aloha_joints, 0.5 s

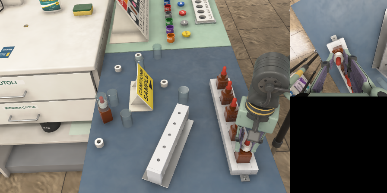R joints -111 104 64 127 63 101 -89, 469 231 97, 0 0 -100, 92 -40 0, 26. Torso joints 619. Base. Camera 697 639 715, 5 -70 -71, -100 1 -8
[-1.937, 1.816, 1.123, 2.222, 1.098, 1.755, -1.548, 0.21, 0.619, 0.000, 0.000, 0.000]

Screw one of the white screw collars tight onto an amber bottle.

[-1.937, 1.835, 1.132, 2.219, 1.091, 1.744, -1.178, 0.19, 0.619, 0.000, 0.000, 0.000]
